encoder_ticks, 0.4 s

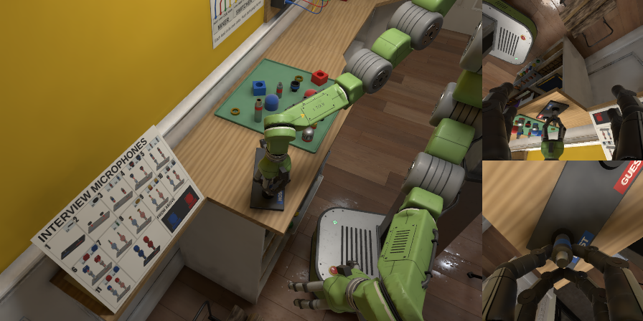R joints -45 32 15 39 148 103 -23, 462 185 78, 1 0 -100, -81 -59 0, 18, tips 18 -17 146, 18 17 146, -18 6 146, -18 -3 146. L joints 69 -7 58 50 134 162 -101, 304 503 181, 26 -43 -87, 85 52 0, 126, tips 18 74 147, 18 -74 147, -18 -74 147, -18 74 147. Torso joints 835. Base. Camera 435 830 946, 12 -64 -76, -98 -20 0
1534,2409,2219,2492,3726,3221,1788,18,18,-17,146,18,17,146,-18,6,146,-18,-3,146,2835,1966,2711,2618,3575,3893,898,126,18,74,147,18,-74,147,-18,-74,147,-18,74,147,835,0,0,2048

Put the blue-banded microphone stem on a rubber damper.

1537,2439,2186,2485,3735,3206,2001,3,18,4,137,19,-15,129,-18,-24,127,-18,27,126,2835,1967,2710,2617,3575,3893,898,126,18,74,147,18,-74,147,-18,-74,147,-18,74,147,835,0,0,2048
